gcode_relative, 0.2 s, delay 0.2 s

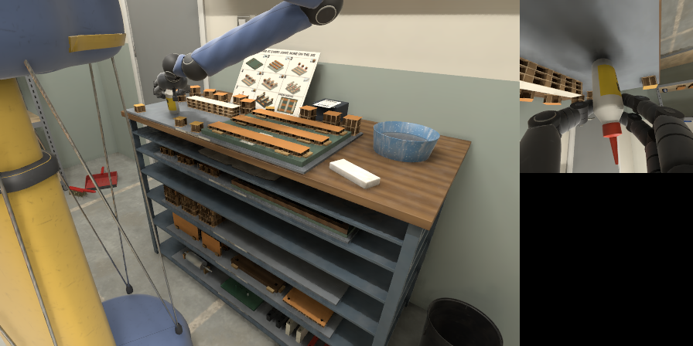R 629 22 991, 67 52 -52, -57 82 9, 32, tips 0 -28 176, 15 31 178, -15 23 177. Base. Camera -479 -688 1267, 85 24 -46, 28 -96 1

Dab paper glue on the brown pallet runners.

G91 G1 X-16.3 Y-31.6 Z3.6 A14.9 B10.9 C-8.5 S15.9
M100 (base) 0.0 0.1 0.0
